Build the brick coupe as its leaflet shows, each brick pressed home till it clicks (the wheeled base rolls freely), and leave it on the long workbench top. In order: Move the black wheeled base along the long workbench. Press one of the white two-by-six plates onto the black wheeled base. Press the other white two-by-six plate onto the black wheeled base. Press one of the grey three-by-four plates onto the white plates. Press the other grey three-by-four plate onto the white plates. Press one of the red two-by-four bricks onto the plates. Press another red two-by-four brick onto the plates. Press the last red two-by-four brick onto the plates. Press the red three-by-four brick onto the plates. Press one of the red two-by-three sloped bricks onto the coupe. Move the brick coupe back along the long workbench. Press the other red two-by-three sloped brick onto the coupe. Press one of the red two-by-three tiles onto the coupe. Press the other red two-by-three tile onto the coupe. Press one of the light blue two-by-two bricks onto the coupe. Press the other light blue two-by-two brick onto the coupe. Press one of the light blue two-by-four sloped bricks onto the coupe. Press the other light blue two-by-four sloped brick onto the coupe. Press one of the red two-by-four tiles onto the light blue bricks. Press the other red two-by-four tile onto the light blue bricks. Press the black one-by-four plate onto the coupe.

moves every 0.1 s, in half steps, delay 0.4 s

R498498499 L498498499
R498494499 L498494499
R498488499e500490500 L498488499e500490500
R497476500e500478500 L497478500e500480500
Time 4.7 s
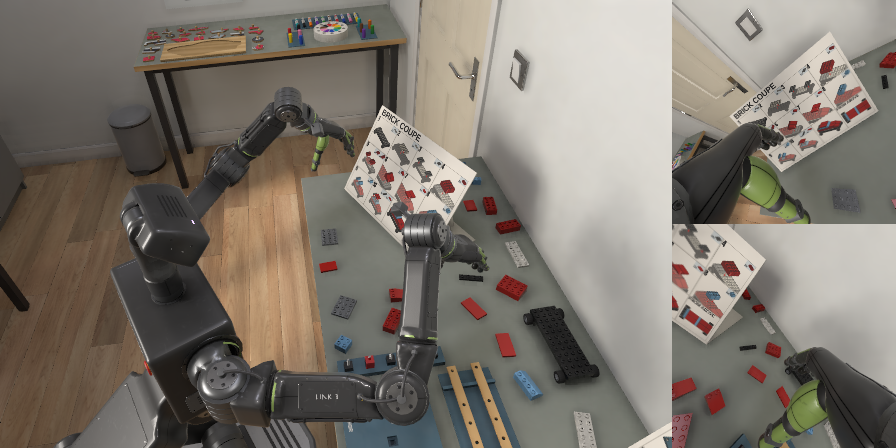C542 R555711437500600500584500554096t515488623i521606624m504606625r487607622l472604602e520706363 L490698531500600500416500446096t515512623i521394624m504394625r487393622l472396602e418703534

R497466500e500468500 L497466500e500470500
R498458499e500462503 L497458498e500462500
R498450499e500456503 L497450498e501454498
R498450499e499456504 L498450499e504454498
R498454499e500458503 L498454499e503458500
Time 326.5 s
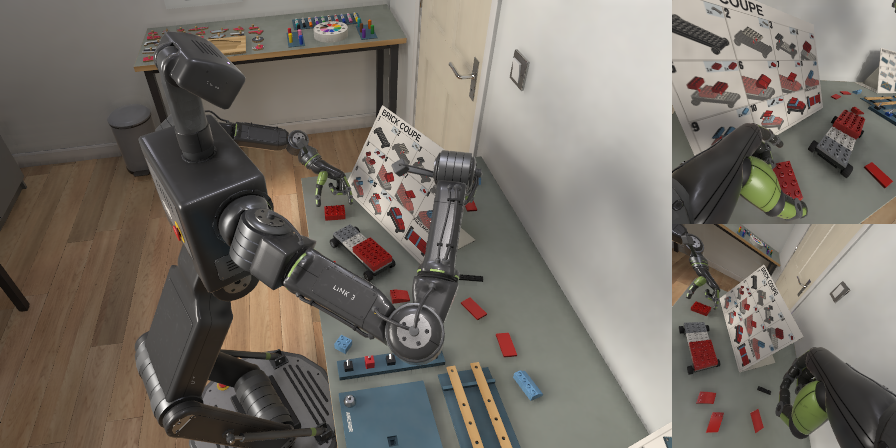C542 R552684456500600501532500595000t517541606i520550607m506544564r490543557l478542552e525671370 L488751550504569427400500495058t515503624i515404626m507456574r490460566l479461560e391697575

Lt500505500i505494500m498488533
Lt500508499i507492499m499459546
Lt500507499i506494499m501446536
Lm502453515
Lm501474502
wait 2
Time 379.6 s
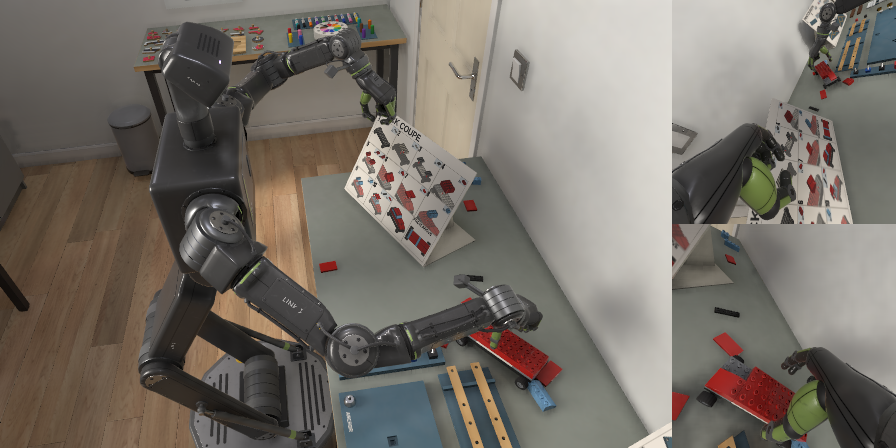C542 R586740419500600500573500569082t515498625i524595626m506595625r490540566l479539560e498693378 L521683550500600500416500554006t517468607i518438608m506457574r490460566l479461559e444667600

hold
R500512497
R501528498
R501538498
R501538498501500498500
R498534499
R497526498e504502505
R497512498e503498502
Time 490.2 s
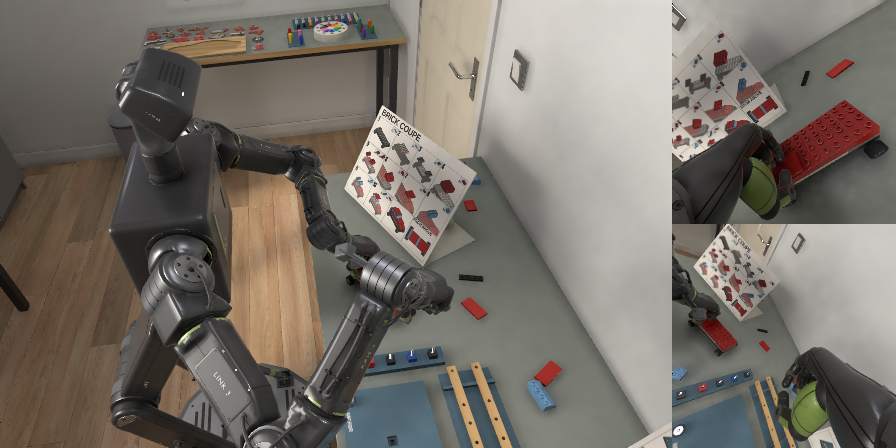C542 R529683390500600500567500574000t517537606i518557608m506543574r490540566l478539560e473680328 L509749473501600499417500444004t517467606i518439607m507457575r490460566l479461560e468703534

L494532505t500502503
L500500503500500500500i499498503
Lt501499502i500500502m500500499
Lt501496499i501503499m500500497r500500497l500500498
Lt501494497i501505497l501500497
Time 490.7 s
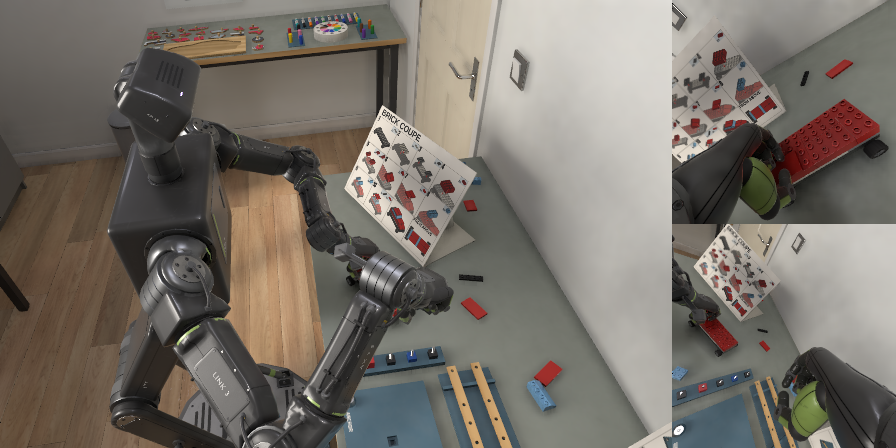C542 R528683390500600500567500574000t517537606i518557608m506543574r490540566l478539560e474680328 L509750473502600498417501444004t517467605i518439606m507457575r490460566l479461560e467704534

L494502501m500500497r500500497
Li500503499m500500497r500500497l501499497
Lt499506503i499495503m500500502r500500502l500500502
L499492502500502500500t499510504i498489504l500500502
L499474502500506500500t499510504i498488504m500500502
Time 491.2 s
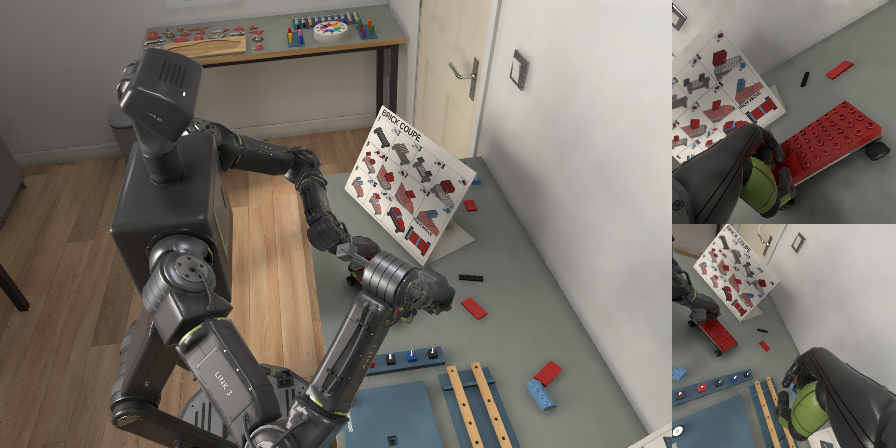C542 R529683390499600500567500574000t517537606i518557608m506543574r490540566l478539560e474680328 L510750473502600498417501444000t518464605i519442606m507457572r490460564l479461558e467704534

L499454502500512500500t500506500i499493501m500500502r499500502l500500502
L499438502500522500500t500502499i500500499
L498428503500530500500t500500499r500500501e513454530
L496422502500534500500
L497420500500536500500i500501500
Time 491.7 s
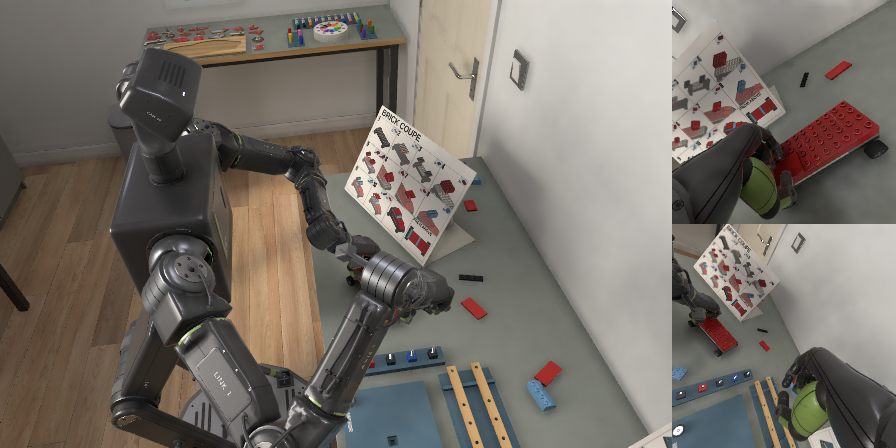C542 R529683390499600500567500574000t517537606i518557608m506543574r490540566l478539560e473680328 L510748473502600499416501446010t517470607i517434609m507457573r491460565l479460558e467703534

L497422500500536500500
L499422502500536500500
L499420502500536500500e502446527
L499418502500536500500
L499418502500536500500
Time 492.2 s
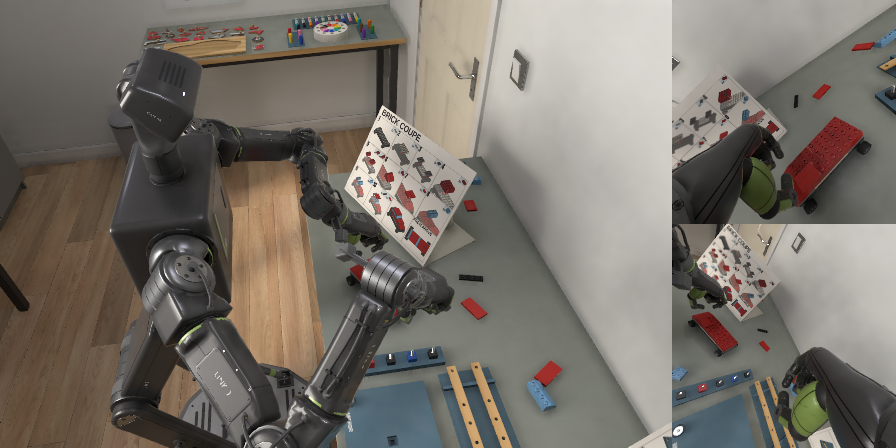C542 R529683390499600500567500574000t517537606i518557608m506543574r490540566l478539560e473680328 L510729473501600499404501471011t517472606i517434608m507457574r490460566l479461560e470692541

L498420503500536500500
L496420502500536500500
L496420502500536500500
L498422503499532502500
L499430504497530500500
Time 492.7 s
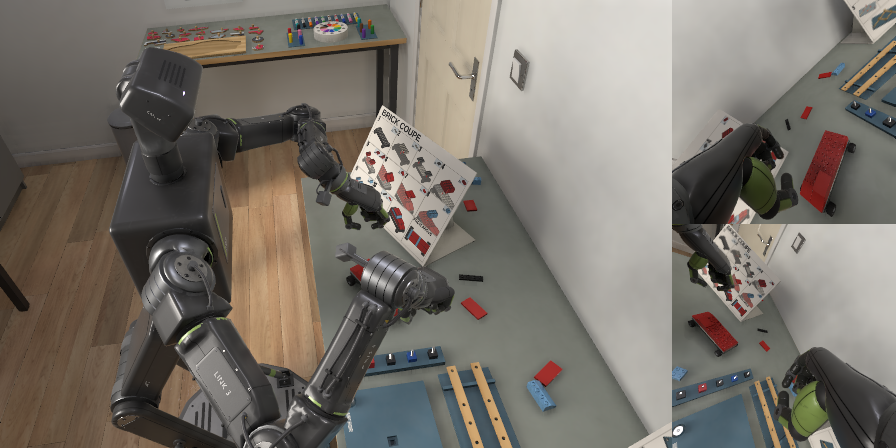C542 R529683390499600500567500574000t517537606i518557608m506543574r490540566l478539560e473680327 L510707473501600499400501505011t517472606i517434608m507457574r490460566l479461560e470678548

L498446503498524499500
L498464503500516500500
L497482500
hold
hold
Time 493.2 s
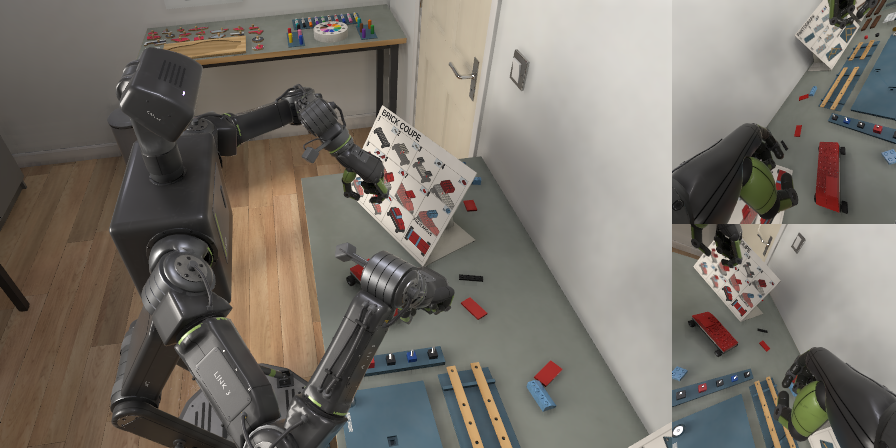C542 R529683390499600500567500574000t517537606i518557608m506543574r490540566l478539560e473680327 L510686473500600498407501537011t517472606i517434608m507457574r490460566l479461560e469668552

hold
B503502500
B509505500
B516509500
B524514500
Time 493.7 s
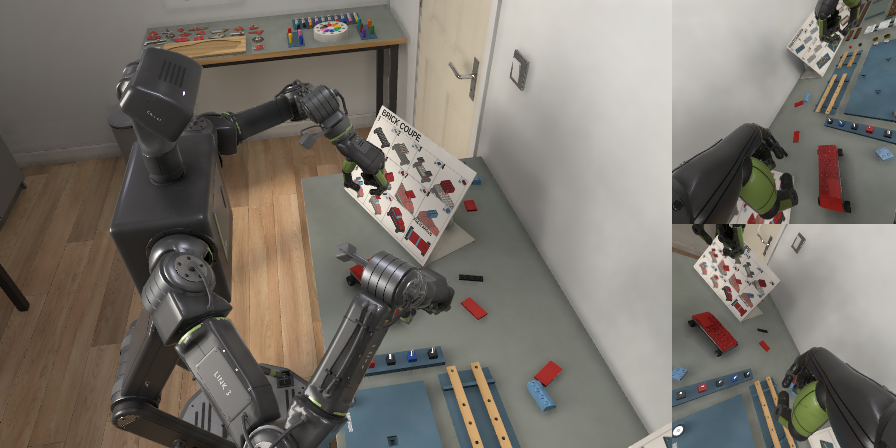C542 R529683390499600500567500574000t517537606i518557608m506543574r490540566l478539560e473680327 L509681473500600498410501544011t517472606i517434608m507457574r490460566l479461560e470666552

B532519500
B538522499
B543525499
B547528500
B551530500
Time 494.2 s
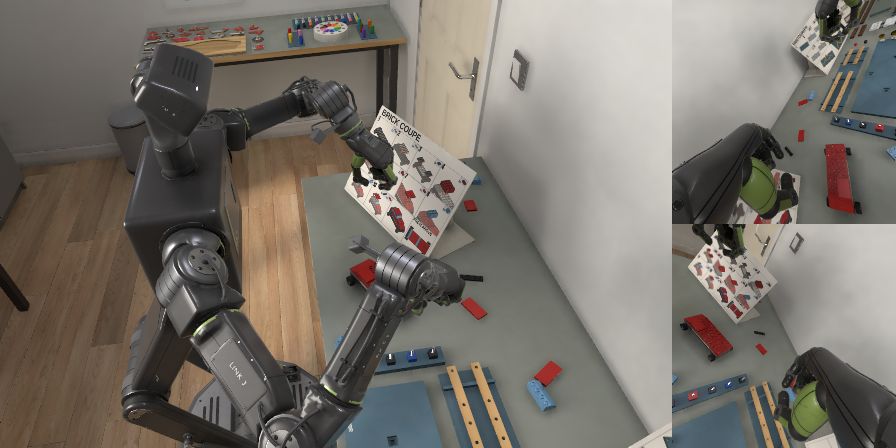C542 R536683395500600501567500574000t517537606i518557608m506543574r490540566l478539560e480680333 L516681479501600498410501543011t517472606i517434608m507457574r490460566l479461560e475666557

B554532499
B556533499
B556533500
B554532500
B552531499
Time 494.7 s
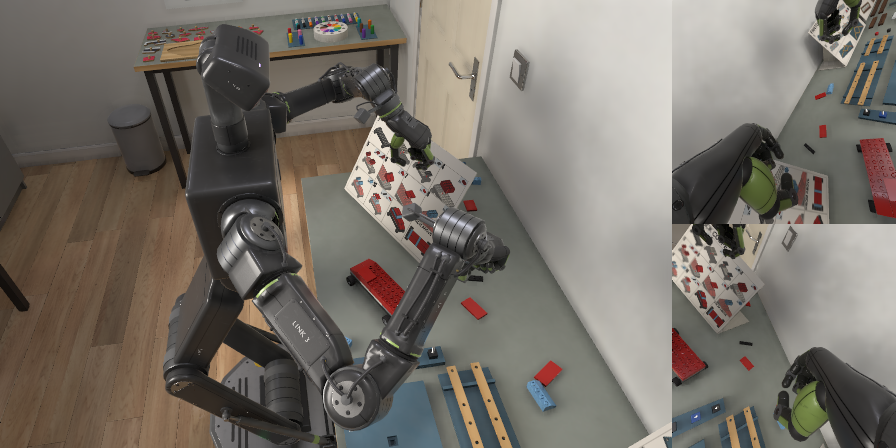C542 R559683414500600500567500574000t517537606i518557608m506543574r490540566l478539560e502680350 L540681497500600498410501544011t517472606i517434608m507457574r490460566l479461560e498666574

B549528499
B545526500
B540524500
B534520500
B528516500
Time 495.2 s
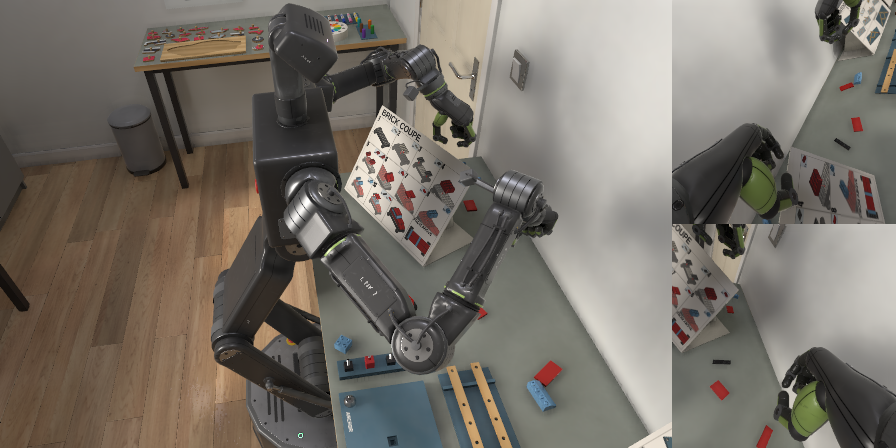C542 R587683435499600500567500574000t517537606i518557608m506543574r490540566l478539560e528680371 L568681519500600498410501544011t517472606i517434608m507457574r490460566l479461560e526666596

B520512500
B512508500
B505503500
hold
hold
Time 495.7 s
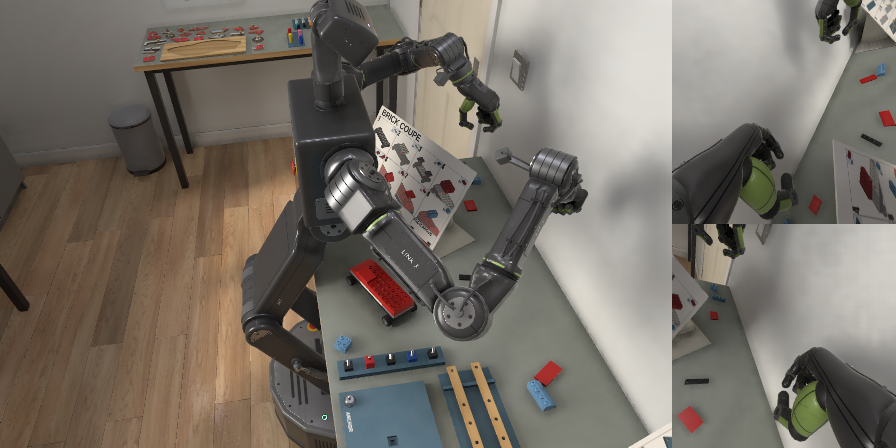C542 R605683449499600500567500574000t517537606i518557608m506543574r490540566l478539560e547680386 L586681533500600498410501544011t517472606i517434608m507457574r490460566l479461560e545666611

hold
hold
hold
hold
hold
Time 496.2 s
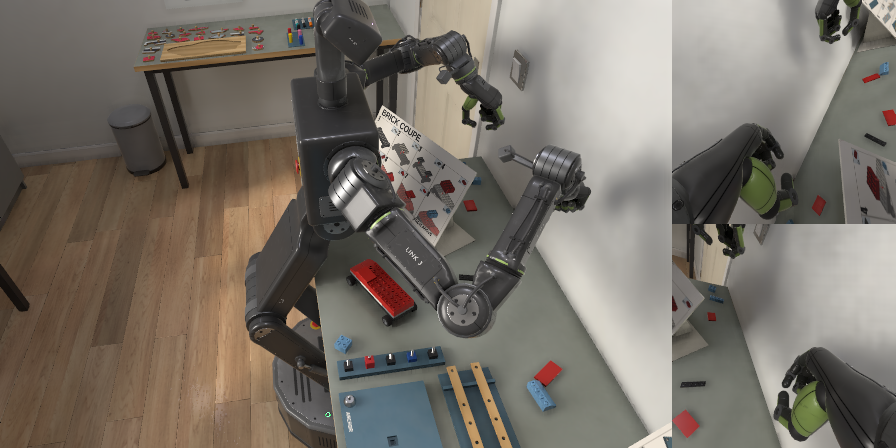C542 R606683450500600500567500574000t517537606i518557608m506543574r490540566l478539560e550680388 L587681534501600498410501544011t517472606i517434608m507457574r490460566l479461560e548666613

hold
hold
hold
Le493474510
Le484448521
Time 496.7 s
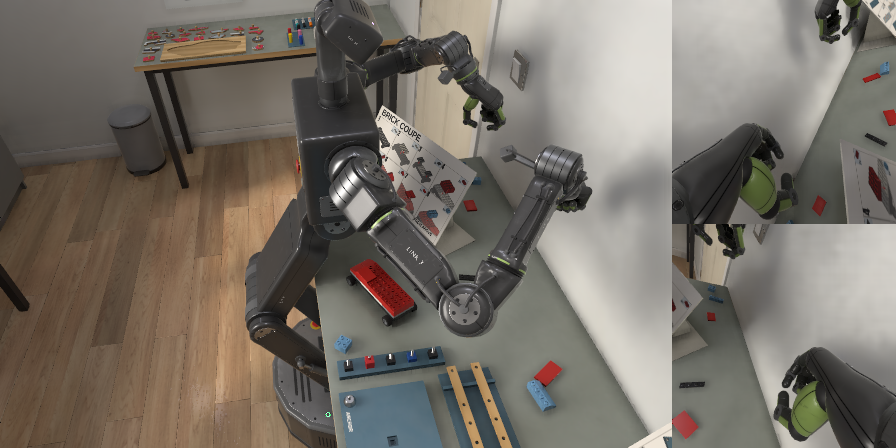C542 R606683450499600500567500574000t517537606i518557608m506543574r490540566l478539560e551680388 L587681534500600498410501544011t517472606i517434608m507457574r490460566l479461560e548666613

Le481438518
Le481440516
Le480442513
Le480444510
Le480444507
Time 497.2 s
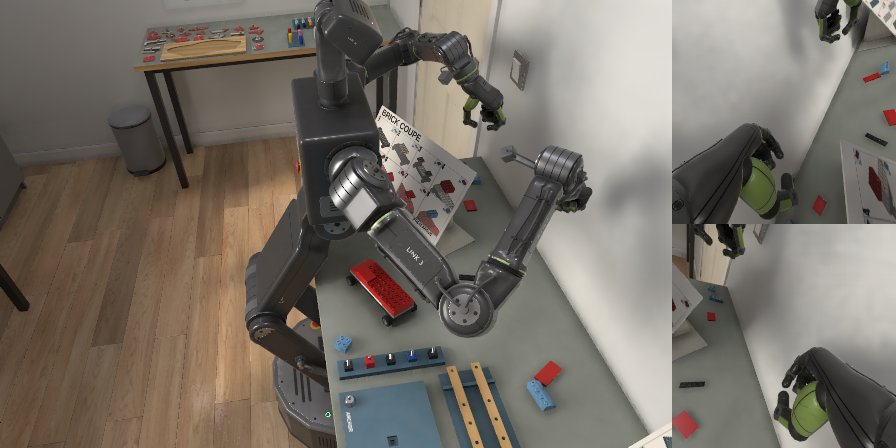C542 R606683450499600500567500574000t517537606i518557608m506543574r490540566l478539560e551680388 L588681534500600498410501544011t517472606i517434608m507457574r490460566l479461560e546660615

Le479444504
L497498500e481442498
Le481442496
Le482450494
hold
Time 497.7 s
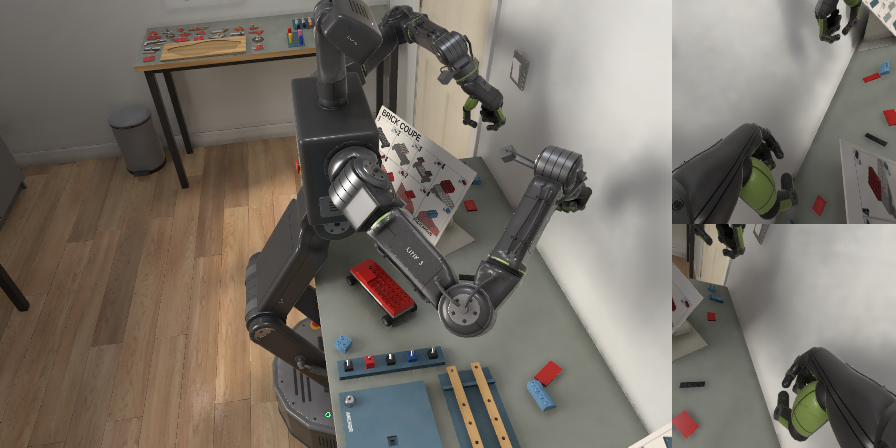C542 R606683450499600500567500574000t517537606i518557608m506543574r490540566l478539560e550680388 L587681534500600498410501544011t517472606i517434608m507457574r490460566l479461560e541644618

hold
hold
L503498522500508500500t500504500i500496500
L510502543500518500500t498512502i498487501
L514518561500526500500t498512502e464534538
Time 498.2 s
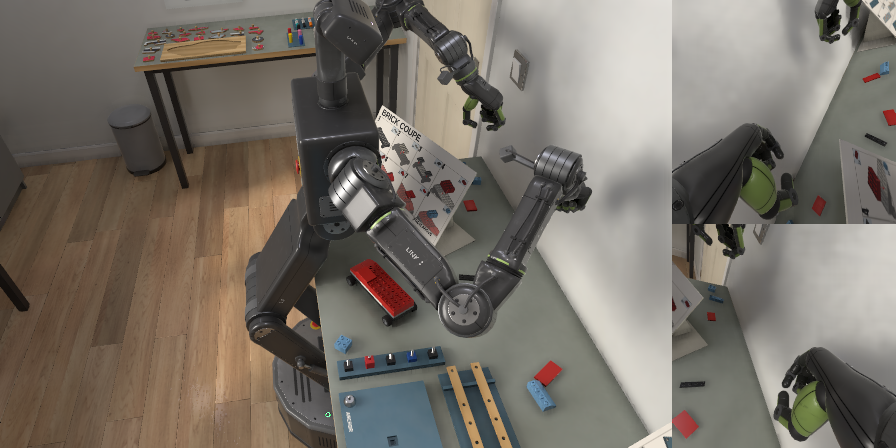C542 R606683450499600500567500574000t517537606i518557608m506543574r490540566l478539560e550680388 L587681534500600498410501544011t517472606i517434608m507457574r490460566l479461560e536631617

L516538568498532499500t499509501
L517560558498534499500
L515576544501536498500
L509586527501536498500
L503590512501536498500
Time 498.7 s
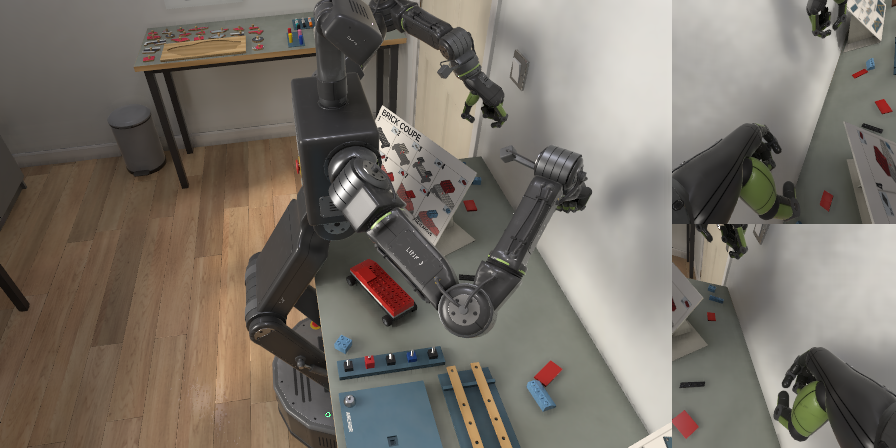C542 R606683450499600500567500574000t517537606i518557608m506543574r490540566l478539560e551680388 L590684544500600498418501557028t516483608i516422609m507457574r490460566l479461560e531636623

L499592504501536498500e515542496
L496592502500536497500e518542493
L496594502500536497500e519546492
L496596502501538498500e522552487
L496596502500538500500e526552482
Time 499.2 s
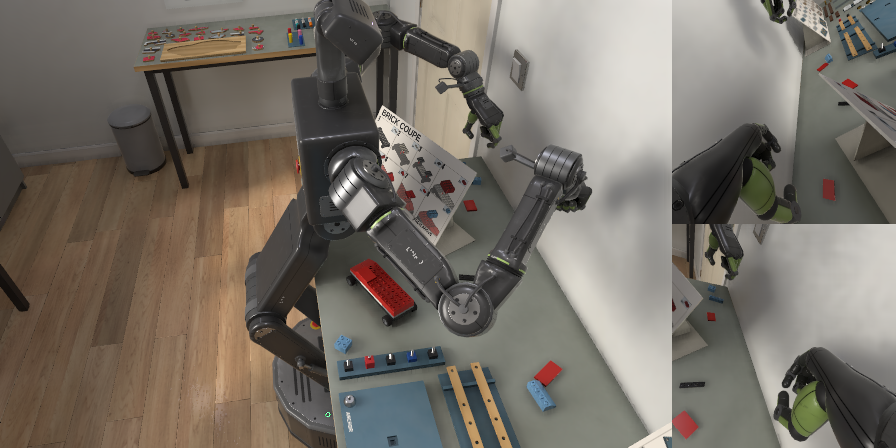C542 R606683451499600500567500574000t517537606i518557608m506543574r490540566l478539560e551680388 L593707552500600498442501581031t516486608i516421609m507457574r490460566l479461560e528650628

L497594500498536499500
L499592502500534497500
L499584502500532497500
L499566502500522497500
L497546500500510500500
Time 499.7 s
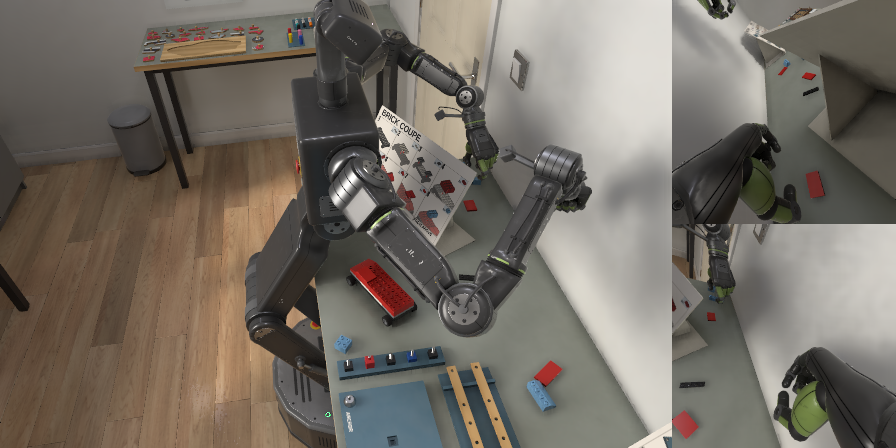C542 R606683450500600500567500574000t517537606i518557608m506543574r490540566l478539560e551680388 L593734553499600498473502596031t516486608i516421609m507457574r490460566l479461560e534663625

L499522502
L499506502
hold
hold
hold
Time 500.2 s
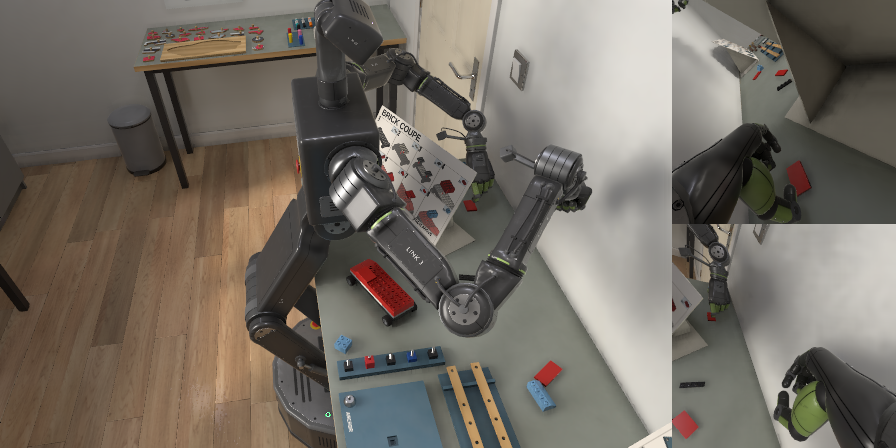C542 R606683450499600500567500574000t517537606i518557608m506543574r490540566l478539560e551680388 L593753553499600498493502600031t516486608i516421609m507457574r490460566l479461560e539676619

L500512503e508502493
L502528504501500498500
L500536503
L499538502
L499530502
L496522499
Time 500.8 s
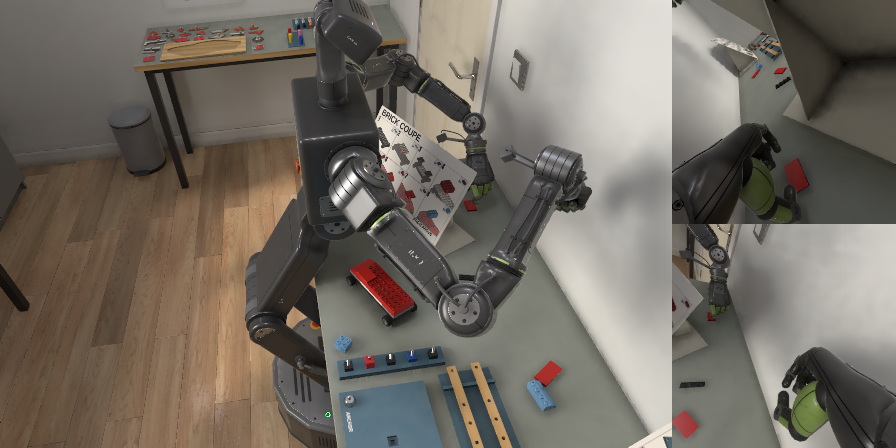C542 R606683450499600500567500574000t517537606i518557608m506543574r490540566l478539560e550680388 L594755553500600498493502600031t516486608i516421609m507457574r490460566l479461560e539677619

L498510499
L498502499
hold
hold
Lt501495499i501505499
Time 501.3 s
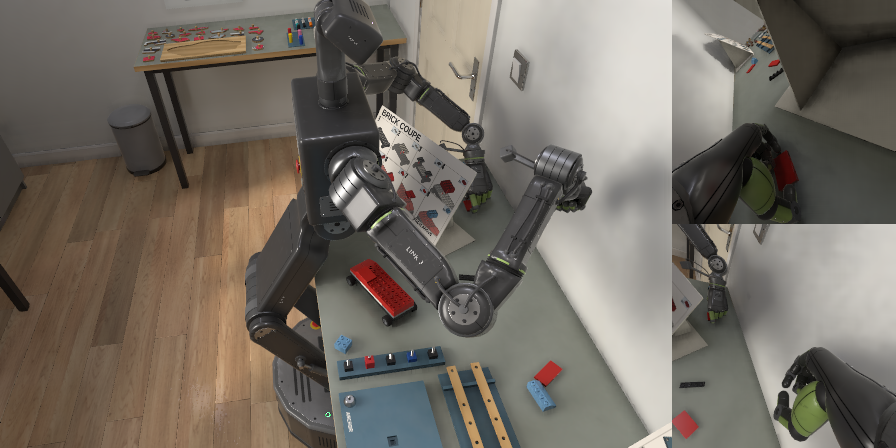C542 R606683450499600500567500574000t517537606i518557608m506543574r490540566l478539560e550680388 L594764553500600498493502600031t516486608i516421609m507457574r490460566l479461560e540682616

hold
Lt500496499
Lt499500499i500502499
Lt500498499i501505498m500500499r500500499l500500499
Lt500496499i501507498m500500497r500500497l500500497
Lt500495499
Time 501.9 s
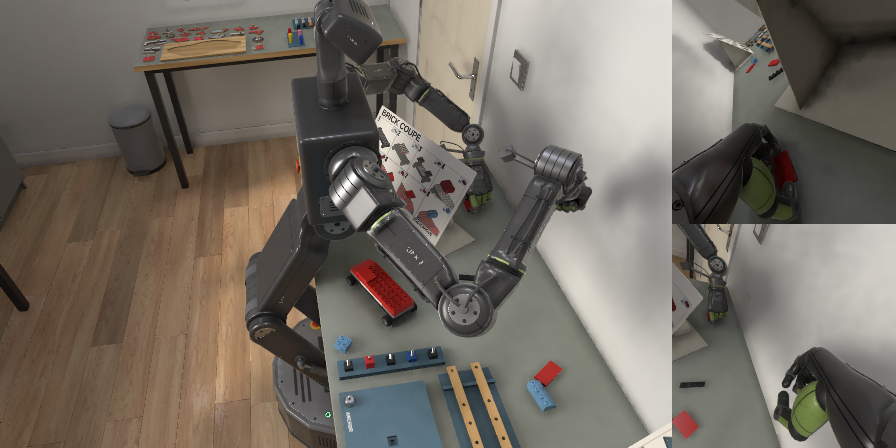C542 R606683450499600500567500574000t517537606i518557608m506543574r490540566l478539560e550680388 L594764553500600498493502600026t517482607i516425608m507457574r490460566l479461560e540682616

Lt500494499i501507499m500500497r500500497l501500497
Lt500493498i501508498m500500497r500500497
Li501509497m500500497r500500497l501500498
Lt500492498m500500497r500500497l500500498
L496486502
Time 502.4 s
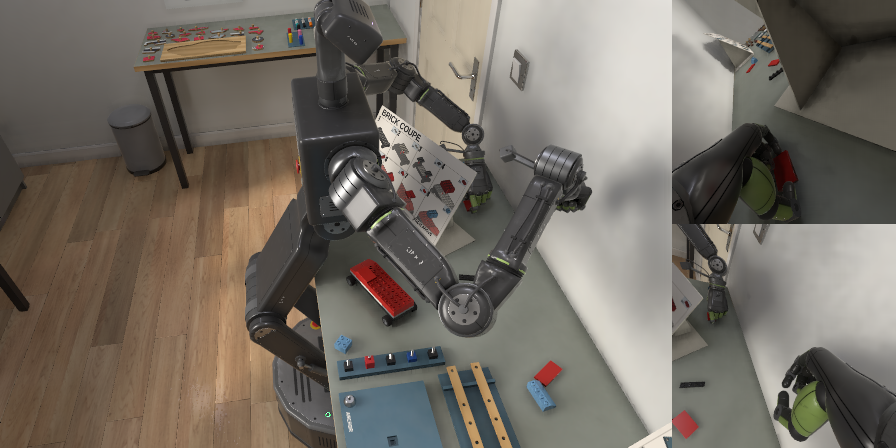C542 R606683450499600500567500574000t517537606i518557608m506543574r490540566l478539560e550680388 L594764553500600498493502600026t516483607i517425608m507457572r490460563l479461557e540682616

L493466502500496500500m500500497r500499497l500500498
L491442506498488499500e486462525
L488422513500480500500m500500497l500499498
L484408518500472500500m500499498r499499499
L481404518500468500500
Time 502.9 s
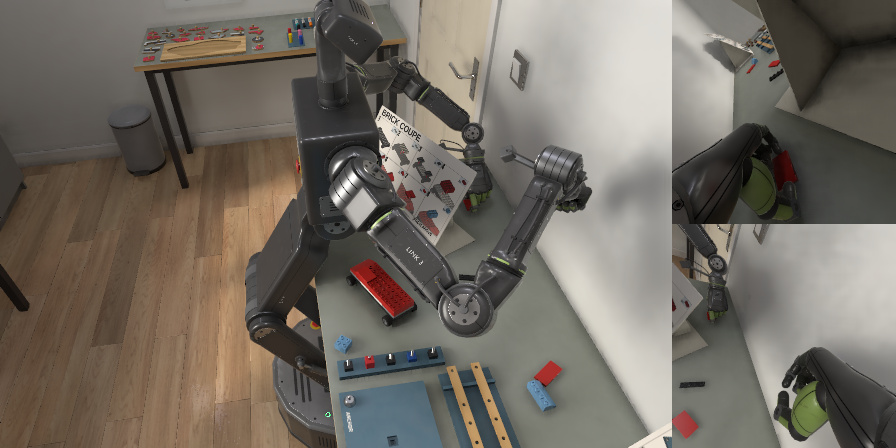C542 R606683450499600500567500574000t517537606i518557608m506543574r490540566l478539560e550680388 L594762553500600498493502600026t517482607i516425608m507457567r491460559l479460554e540682617

L480402517499468502500
L480400517499468502500m500499499r500499499l500499499e454442531
L480402517500468500500
L478404519500468500500
L477404517499468502500
